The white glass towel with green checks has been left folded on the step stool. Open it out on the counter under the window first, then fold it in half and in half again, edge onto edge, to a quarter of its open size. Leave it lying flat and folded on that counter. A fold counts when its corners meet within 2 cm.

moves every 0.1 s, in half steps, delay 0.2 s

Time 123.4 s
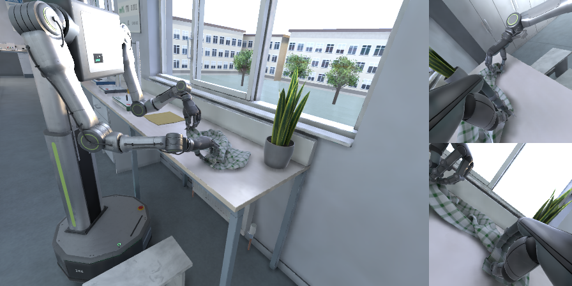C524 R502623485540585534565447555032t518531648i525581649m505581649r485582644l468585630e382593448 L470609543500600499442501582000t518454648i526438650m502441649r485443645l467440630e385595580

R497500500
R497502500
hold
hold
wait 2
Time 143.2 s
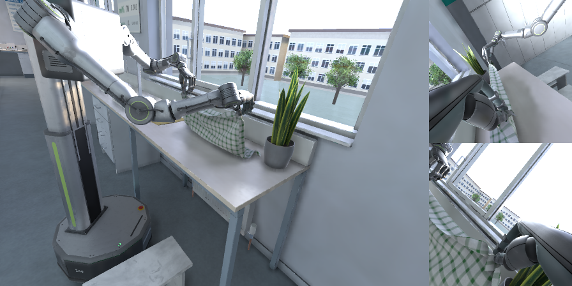C524 R535567494526583550532444576000t518548649i526561650m502557649r485557644l467560629e435556436 L454567590500598478437517576000t518454648i527438650m502441649r485443645l467440630e374540672

R429568441484474507500 L428570445478504498500
R431566440482474506500 L427568444481502495500
R431566442482474506500 L426568446481502495500
R431564442482474506500 L426566446482502493500
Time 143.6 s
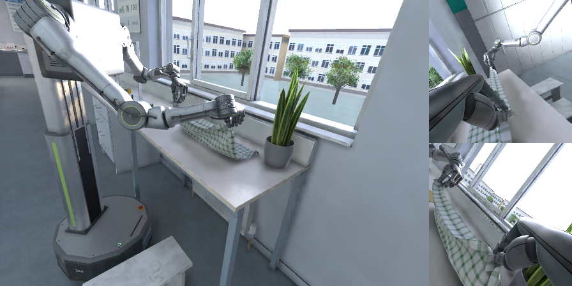C524 R523580483514587546522452585000t517548649i526561650m502557649r485557644l467560629e432559429 L441580580498593464438527574000t518454648i527438650m502441649r485443645l467440630e358556663

R431562442482474506500 L427562447484502494500
R432556444482476503500 L430558447485502496500
R436550446482476503500 L431550448490502497500
R439542449480478502500 L436544449
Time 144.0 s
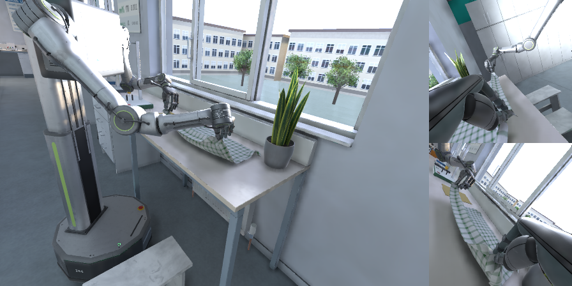C524 R511592473505592538510462592000t517549649i526561650m502557649r485557644l467560629e427563425 L429592570501589454440538571000t518454648i527438650m502441649r485443645l467440630e339570647

R442536451480480502500 L439536452
R445530457482482500500 L445530457
R457522467486486501500 L456522466
R470516477490490502500 L468516476
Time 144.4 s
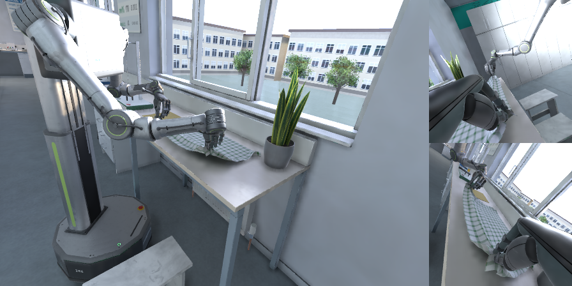C524 R500600463500596528498472596000t517549649i526561650m502557649r485557644l467560629e423566422 L418601561503586450441542569000t518454648i527438650m502441649r485443645l467440630e324578629

R485508487 L482508487
hold
hold
hold
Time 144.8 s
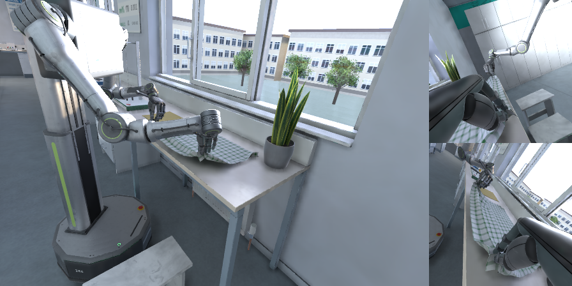C524 R494604458498598521491479597000t517549649i526561650m502557649r485557644l467560629e420568421 L411604555503586450441542569000t518454648i527438650m502441649r485443645l467440630e316581619

hold
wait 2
R499498502 L499500502
R500498503
R500498503498500499500
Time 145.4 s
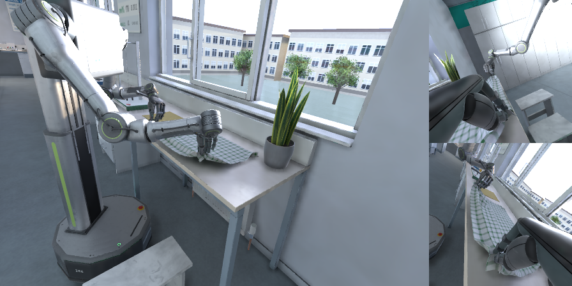C524 R494604458498598521491479597000t517549649i526561650m502557649r485557644l467560629e420568420 L411604555502586450441542569000t518454648i527438650m502441649r485443645l467440630e316581619

hold
hold
hold
R494504495500498497500 L495504496499500502500
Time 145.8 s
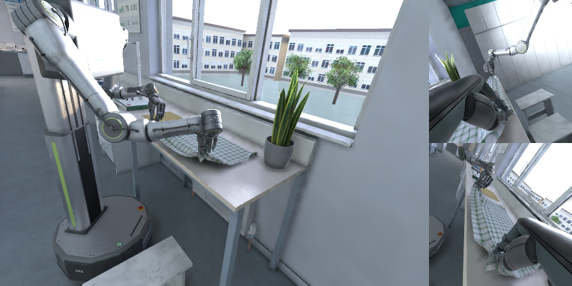C524 R494604459498598521491479597000t517549649i526561650m502557649r485557644l467560629e420568421 L412604556502586450441542569000t518454648i527438650m502441649r485443645l467440630e317581619

R488510493499496492500 L491512492498502506500
R477522484497494485500 L482522485497504513500
R468530479495494478500 L474530481497506516500
R462538474495492475500 L470538477499508520500
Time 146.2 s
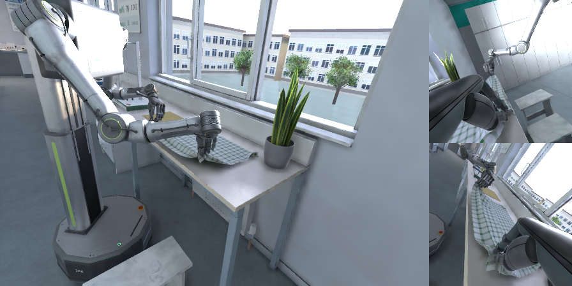C524 R493606458501598520489480597000t517549649i526561650m502558649r485558644l467560629e419569421 L411606555500586449441541569000t518454648i527438650m502441649r485443645l467440630e316581618

R463544472495490475500 L468544476499508520500
R466546475495488481500 L470544477500506518500
R472548477495488488500 L474544481503504513500
R477546481495490493500 L477542484505502509500
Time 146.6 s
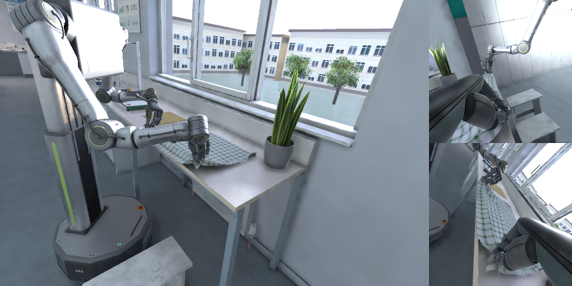C524 R488613453514597518482485597000t517549649i526561650m502558649r485558644l467560629e409576418 L405613551488585448439535571000t518454648i527438650m502441649r485443645l467440630e316584610

R480546483494490498500 L479542485506500508500
R483542486494490498500 L480540486508500506500
R485538487496490499500 L482536487506500505500
R488530490496492499500 L486528491
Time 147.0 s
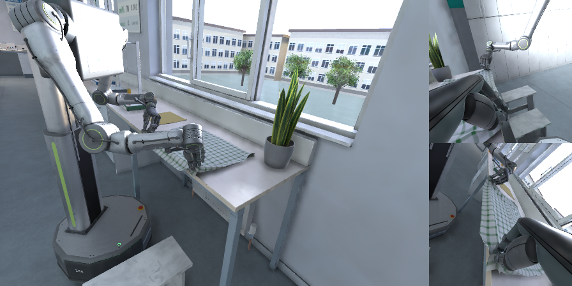C524 R484621450517597516475489596000t517549649i526561650m502558649r485558644l467560629e404578417 L401621548482585450438529573000t518454648i527438650m502441649r485443645l467440630e314586602

R491520492 L491518495503500503500
R494510498 L494508498
Lt505460480i496525488m504511494
Lt505459480i496526488
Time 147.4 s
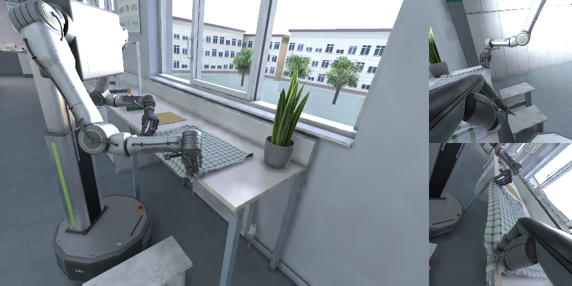C524 R483627448517597515470491595000t517549649i526561650m502558649r485558644l467560629e404579418 L399625546480586452437526573000t518454648i527438650m502441649r485443645l467440630e313586596

Lt505457478i496527487
Lm501514492
hold
hold
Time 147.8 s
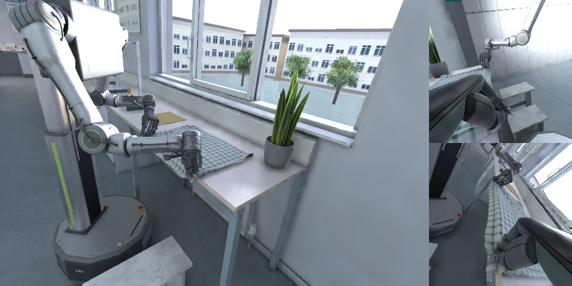C524 R482627448517597514470491595000t517549649i526561650m502558649r485558644l467560629e403579418 L399625546481586453438526574000t518453648i526437650m506438651r485443645l467440630e313586595

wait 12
Rt506541479i496475489l500501501 Lt505460480i496527488m499515492r500499500l500499500
Rt504525488i498491496m503499497r499509502l498508502 Lt503476489i498513495m498504496r500495500l498492501
Rt501494498i499512500m501517501r498521502l498522502 Lt500505498i499489500m498483500r498475503l498479502
Rt500476499i499524500m501529500r499525500l500524500 L497502500t500524500i499476499m500477500r499472501l500476501
Rt500470500i499525498m501527500r501519499l502521499 Lt501529501i499476499m501480499r499478500l502477499
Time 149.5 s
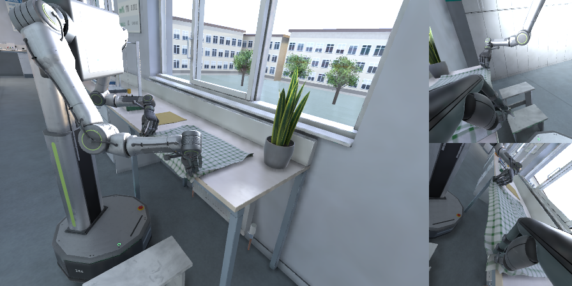C524 R482627448517597514470491595000t517549648i526561650m503558649r485559645l466562630e403579418 L399626546481586453438526574000t518453648i527437650m505438650r485442644l466438630e313586595

Rt500476501i499519499m501516499r502510499 Lt500523501i499481498m501486498r502490498
Rt500491500i500507499r501507500l501507499 Lt500508500i500493499m500493499r501493499l501493499
Lt500501500m500496500r501495500
Rt500501500
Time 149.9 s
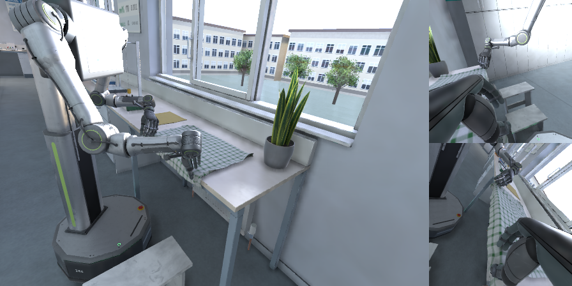C524 R482627448517597514470491595046t518523648i525587649m504588649r485584645l467588631e403579418 L399626546480586453437526574045t518477648i525413649m505415649r484415645l467411630e313586595

Lt500499500i500501500
hold
hold
hold
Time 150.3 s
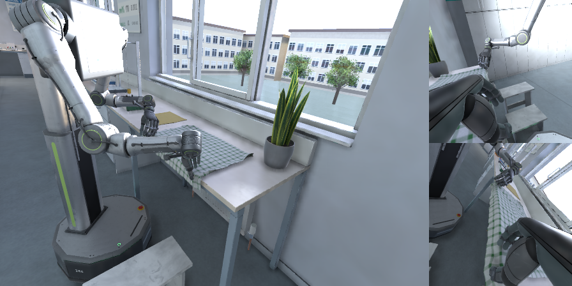C524 R482627448517597514470491595048t518522648i525589649m504588649r485589645l467591630e403579418 L399626546480586453437526574049t518478648i525411649m505411649r485410645l467409630e313586595

hold
hold
hold
hold
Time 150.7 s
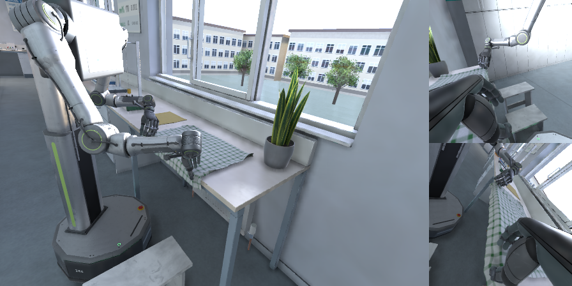C524 R482627448517597514470491595048t518522648i525589649m504588649r485589645l467592630e403579418 L399626546480586453437526574049t518477648i525411649m505411649r485410645l467409630e313586595

hold
hold
hold
hold
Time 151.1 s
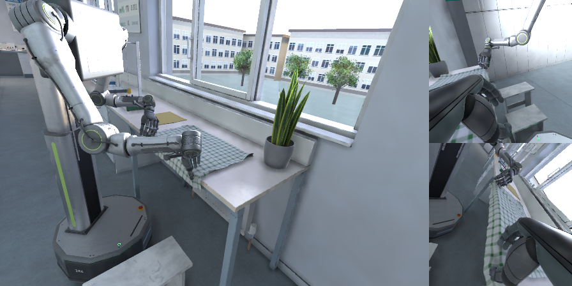C524 R482627448517597514470491595048t518522648i525589649m504588649r485589645l467592630e403579418 L399626546480586453437526574049t518477648i525411649m505411649r485410645l467409630e313586595

hold
hold
hold
hold
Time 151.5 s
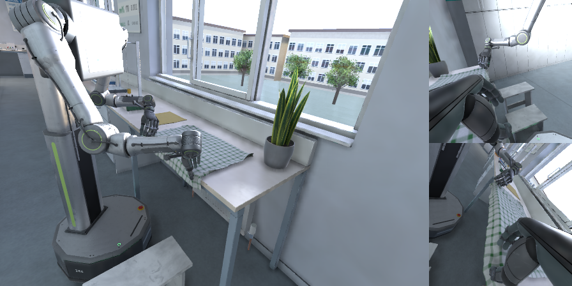C524 R482627448517597514470491595048t518522648i525589649m504588649r485589645l467592630e403579418 L399626546480586453437526574049t518477648i525411649m505411649r485410645l467409630e313586595

hold
hold
hold
hold
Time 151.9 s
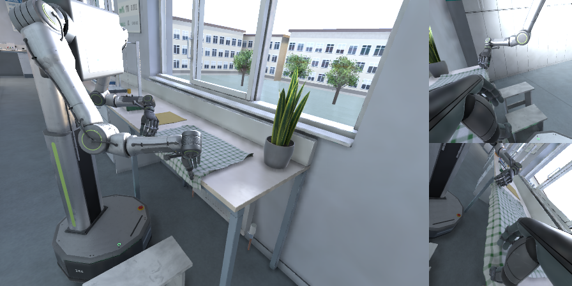C524 R482627448517597514470491595048t518522648i525589649m504588649r485589645l467592630e403579418 L399626546480586453437526574049t518477648i525411649m505411649r485410645l467409630e313586595

hold
R497492500t500502500i500498500m500498500r500499500l500498500 L499492502t500504500i500496500m500496500r500496500l500496500
R497484500t500504500i500499500m500499500 L499482502t500506500i500494500m500494500r500494500l500494500
R497472500t501513498i500494499m500497499 L499466502
R497464500t500501500i500499500m500499500 L500452500
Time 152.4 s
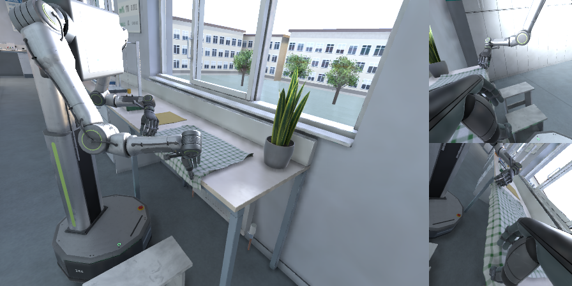C524 R482626448517597514470491595046t518523648i525588649m505588649r485588645l467591630e403579418 L399625546480586453437526574052t518479648i525410649m505409649r485408645l467407630e313586595

R499456502t500506499i500496500m500498500 L504444501501500498500
R502454501500502500500t499494501i500502501m500501501 L515442504504500498500
R506452505499506502500 L538446511508498496500
R511454509499510504500 L564454517512498495500
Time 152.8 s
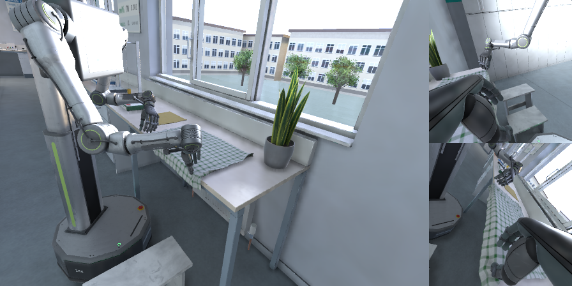C524 R482620448517597514470491595037t518530647i525585649m505586648r485588645l467590630e404579417 L400617547481586453437526574060t518483648i525406649m505405649r485405645l467403630e313586598

R517460517498516506500 L589462522516498493500
R522466521498520506500 L603468526519498493500
R528470526496526507500 L612472528522496492500
R531472528497530510500 L613472530522496490500
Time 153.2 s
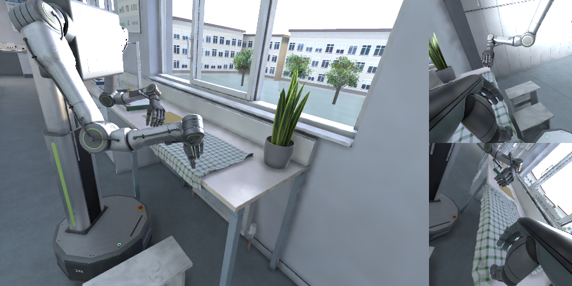C524 R485613449516598512478492597043t517525648i525586649m504587649r485588645l467590630e406577417 L412610550484590460437522575060t518483648i525406649m505405649r485405645l467403630e324589604

R534474531497532510500 L613472530523496488500
R534476531497532510500 L613472527523496488500
R534476531497532510500 L614476525523496491500
R535476529497532510500 L614484522520496491500
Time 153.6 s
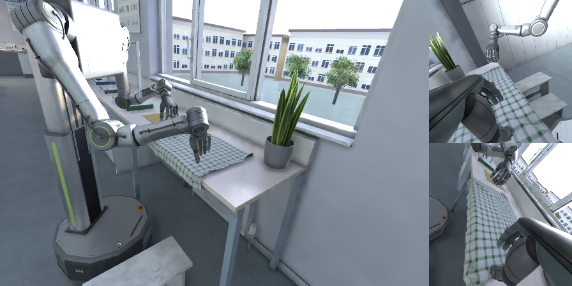C524 R490608454511599507496493600043t517525648i525586649m504587649r485588645l467590630e409576420 L432605556489596473437515576060t518483648i525406649m505405649r485405645l467403630e347592611

R535478529497532510500 L615494518518496491500
R535478529495532509500 L615506515515498492500
R535478529496532507500 L616516511512498495500
R534480531496532507500 L617524507509500495500
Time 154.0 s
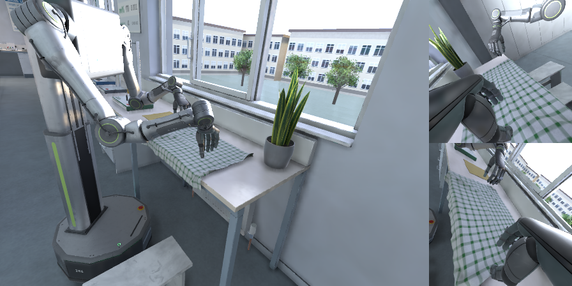C524 R497605460505600503516496599043t517525648i525586649m504587649r485588645l467590630e414574425 L453603561494599484435508576060t518483648i525406649m505405649r485405645l467403630e369591613

R537482531498534506500 L617528504509500495500
R537486531499534504500 L618528505511500493500
R536488532500534500500 L617528504511498493500
R536488532501534498500 L617528504509498495500
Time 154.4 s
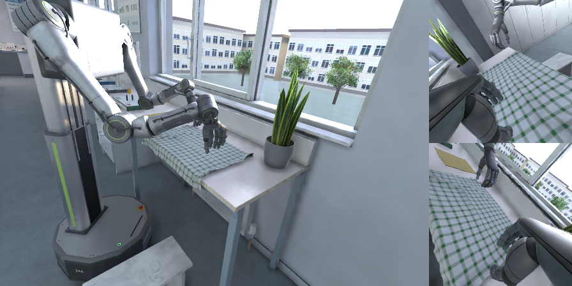C524 R503602465500600500536500593043t517525648i525586649m505587649r485588645l467590630e418572431 L475608563496599490436505576060t518483648i525406649m505405649r485405645l467403630e386589610

R536490532501534498500 L614528504508500494500
R536490532501534498500 L608530504508500494500
R536492532500534497500 L591534503508500494500
R534492531500532497500 L570538501
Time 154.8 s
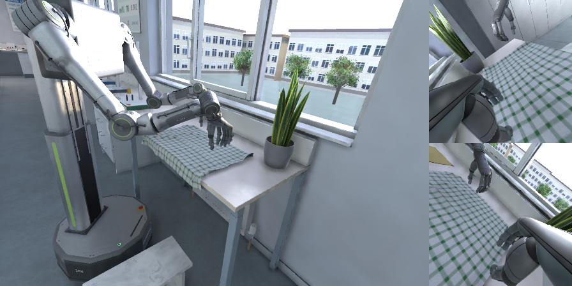C524 R510600471500600501555499584043t517525648i525586649m505587649r485588645l467590630e420572437 L496613564498600496436502576060t518483648i525406649m505405649r485405645l467403630e403585605

R531492528500530497500 L541542501
R526492525501526498500 L517542498503500497500
R520494519501520498500 L501534498
R514496514500514500500 L497524497
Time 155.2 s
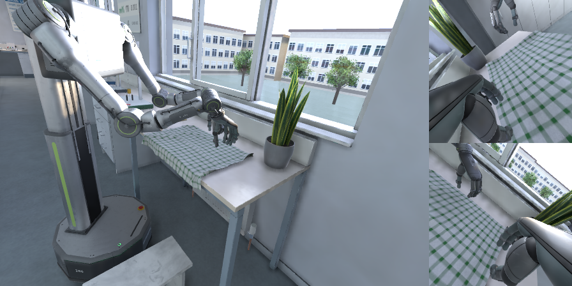C524 R517599476501600501570499571043t517525648i525586649m505587649r485588645l467590630e421571443 L508620565499600499436501576060t518483648i525406649m505405649r485405645l467403630e413581602

R508496506498508499500
R502496501
hold
hold
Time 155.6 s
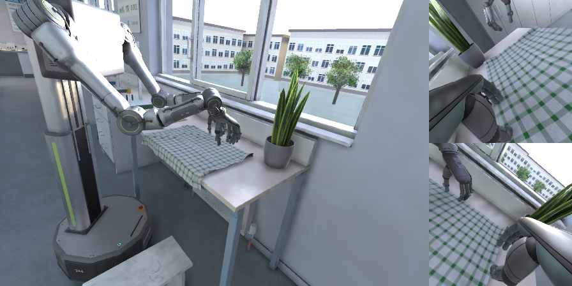C524 R520599479501600501576499565043t517525648i525586649m505587649r485588645l467590630e422570447 L509624565500600499436501576060t518483648i525406649m505405649r485405645l467403630e412582600

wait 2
L497502500
L497506500
L498510499
L497508497
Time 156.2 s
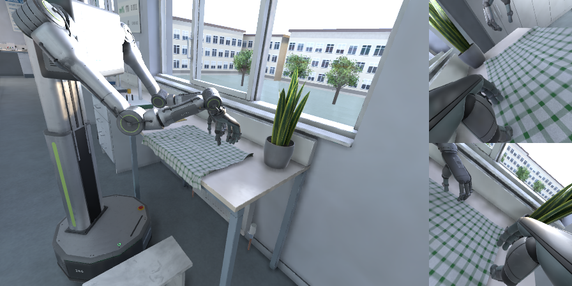C524 R520599479501600500576499565043t517525648i525586649m505587649r485588645l467590630e422570447 L509625565500600499436501576060t518483648i525406649m505405649r485405645l467403630e412582600

hold
hold
hold
L498502499
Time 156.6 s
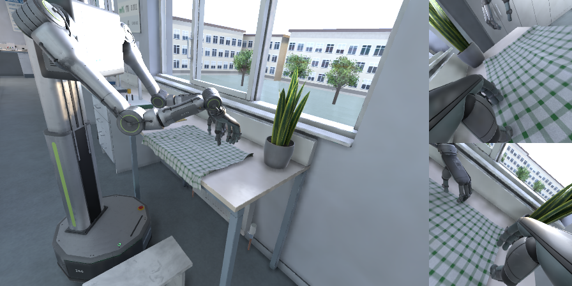C524 R520599479501600500576499565043t517525648i525586649m505587649r485588645l467590630e422570447 L508626565500600499436501576060t518483648i525406649m505405649r485405645l467403630e412582600

L498504499
hold
hold
hold
L497500500
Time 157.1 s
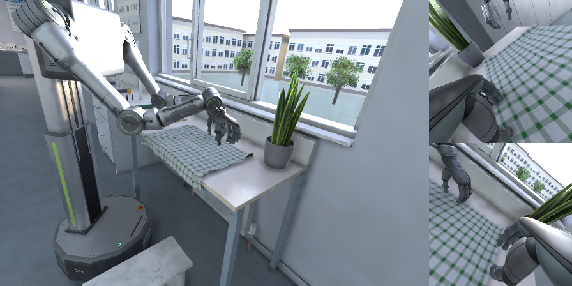C524 R520599479501600500576499565043t517525648i525586649m505587649r485588645l467590630e422570447 L508627565500600499436501576060t518483648i525406649m505405649r485405645l467403630e412582600

L497504500
hold
hold
hold
L498502499
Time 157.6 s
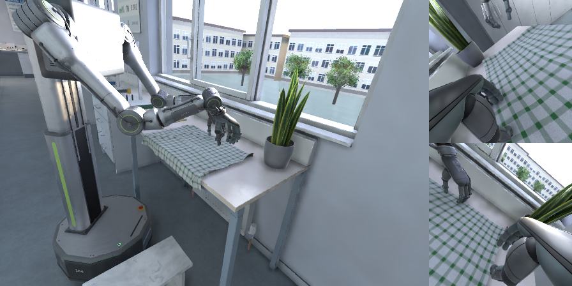C524 R520599479501600500576499565043t517525648i525586649m505587649r485588645l467590630e422570447 L508628565500600499436501576060t518483648i525406649m505405649r485405645l467403630e411582600

hold
Lm499500501
Lm499500501
Lt500499501
L497504500
hold
L499504502
L502504504
L508504509
L519504518
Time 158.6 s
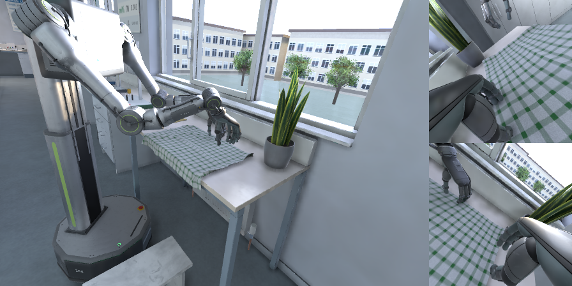C524 R519599479501600501576499565043t517525648i525586649m505587649r485588645l467590630e422570447 L509628565500600499436501577060t518483649i525406649m504406649r485405645l467403630e412582600

L529504527t499499499
L537504534t498499499
L542504537m500499500
L543504542500502500500t498500500
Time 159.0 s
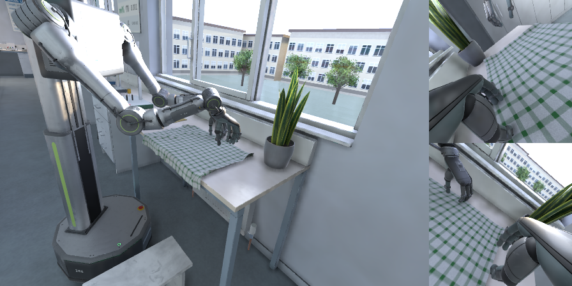C524 R519599479501600501576499565043t517525648i525586649m505587649r485588645l467590630e422570447 L512628567500600499436501577060t519483649i525406649m504406649r485405645l467403630e414580601

L542504540t498501500m500498501
L540504539
L539504535m500498501
L529504527t498501500
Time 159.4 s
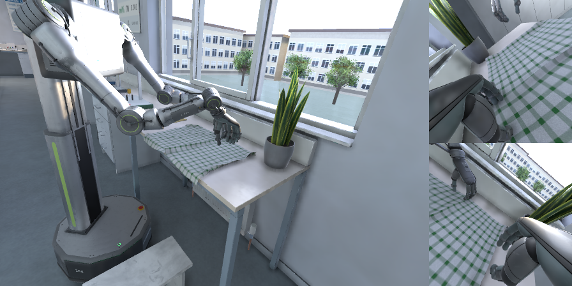C524 R520599479501600500576499565043t517525648i525586649m505587649r485588645l467590630e422570447 L519628574500600499436501577059t519482648i525406649m505406649r485405645l467403630e422575604

L519504521
L508504512
L502504507
Lt498501500
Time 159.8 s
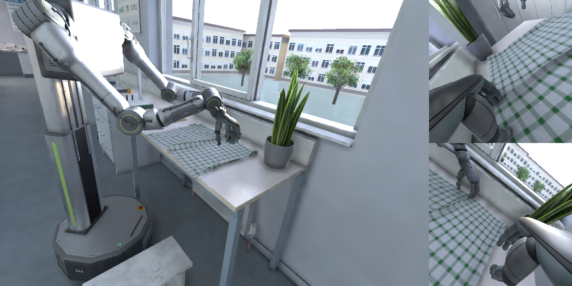C524 R520599479501600500576499565043t517525648i525586649m505587649r485588645l467590630e422570447 L525628578500600499437501577060t518483648i525406649m505405649r485405645l467403630e427570606

hold
Lt498502500
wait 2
Lm499499501
hold
R497500497 L497502500t500498501i500502501m499502501r500502500l500501500
R493502496 L496494499t500495500i500505500m500505500r500505500l500504500
R487506494 L494482498
R481510492 L490464494t500495500i500505500m500506500r500505500l500504500
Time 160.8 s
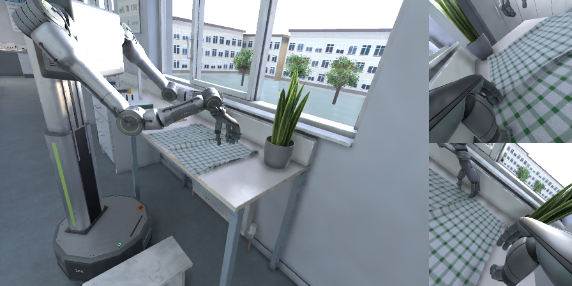C524 R519599479501600501576499565043t517525648i525586649m505587649r485588645l467590630e422570447 L526628579501600499436501577060t517483648i525406649m505406649r485405645l467403630e428569606

R475512489500498500500 L482448493t500496500i500504500m500504500r500504500l500504500
R469516484500496500500 L466440497500496500500t501491499i500505500r500506500l500506500
R464520481 L446442505500492500500t500501500i499500500r500502500l500502500
R458526478500496500500 L420448514500486500500t500501500i500499500r500499500
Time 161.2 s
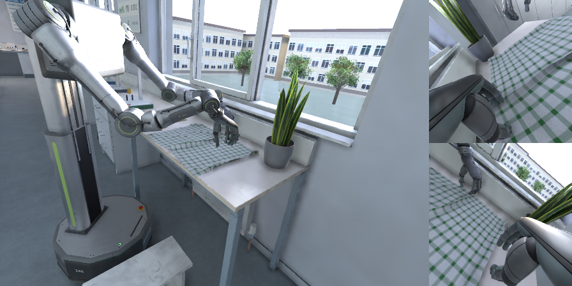C524 R517601478501600500576499565043t517525648i525586649m505587649r485588645l467590630e419573447 L525623579500600499436501577048t518477648i525412649m505412649r485411645l467408630e426570607

R457526480500496500500 L401454522502482501500t500502500i500499500r500499500
R455526478500496500500 L386460527500480503500
R455526478502496501500 L380460528500478503500
R457528477502494501500 L378462531500478503500
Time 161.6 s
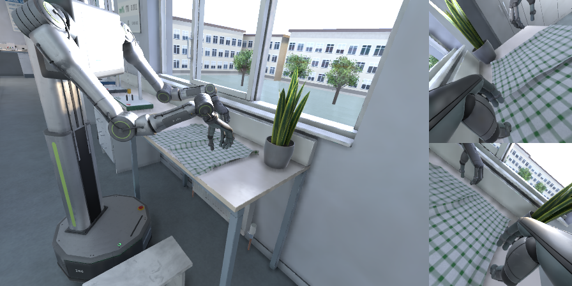C524 R511605474501600500574499567043t517525648i525586649m505587649r485588645l467590630e413577445 L513614581501600500431501572045t518476648i525413649m505413649r485412645l467410630e415576614

R457530477 L378464528500478503500
R460530479500496500500 L379468524499480502500
R461530481500496500500 L381472518497484503500
R469530484 L382478511496488505500
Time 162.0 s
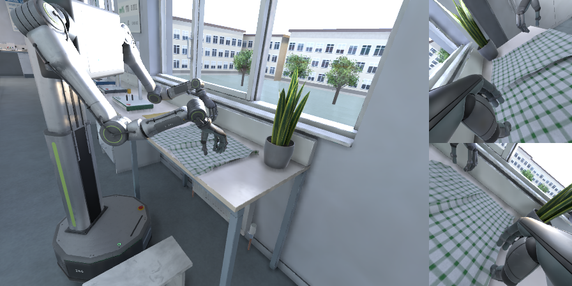C524 R503610471501600501572499569043t517525648i525586649m505587649r485588645l467590630e407581442 L492607586501600500422501562044t518475648i525413649m505413649r485413645l467410630e396580624

R475528487500498500500 L386482506495492506500
R482528490500498500500 L387486502495494506500
R486528491 L387486502495494506500
R491528495 L385486500495494506500
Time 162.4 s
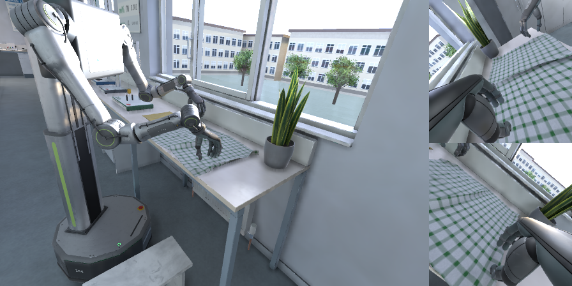C524 R498615468501600501571499571043t517525648i525586649m505587649r485588645l467590630e401585440 L471603588500600498417501555044t518475648i525413649m505413649r485413645l467410630e378581633

R494526498 L387486502493494505500
R496522499 L392488501493494505500
R498516499 L402490502
R498512499 L425492500497496503500
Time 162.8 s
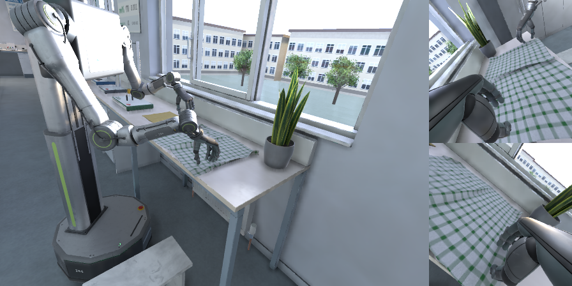C524 R496621467501600501570499571043t517525648i525586649m505587649r485588645l467590630e398586440 L451600588498600495414500552044t518475648i525413649m505413649r485413645l467410630e361578640

R500510497 L449494499497498503500
hold
L488496498
L496498499
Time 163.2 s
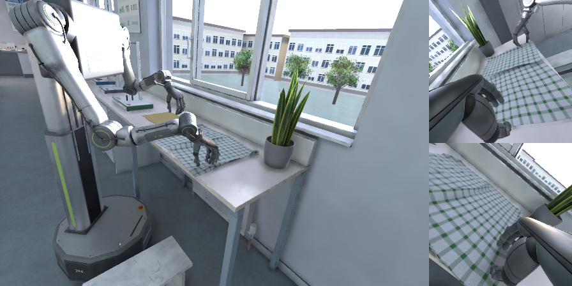C524 R496623467501600501570499571043t517525648i525586649m505587649r485588645l467590630e398586440 L437599589496600493413500549044t518475648i525413649m505413649r485413645l467410630e348573645

hold
hold
L493504489501506498500
R498500499 L488510477501512498500
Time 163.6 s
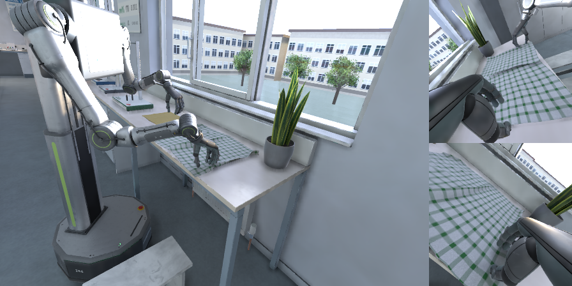C524 R496624467501600501570499571043t517525648i525586649m505587649r485588645l467590630e398586440 L436599589496600492413500550044t518475648i525413649m505413649r485413645l467410630e347573646

R498502499 L478520455503522497500
L469526437503532497500
R497502497 L462532424504540495500
R497502497 L460536420504542495500
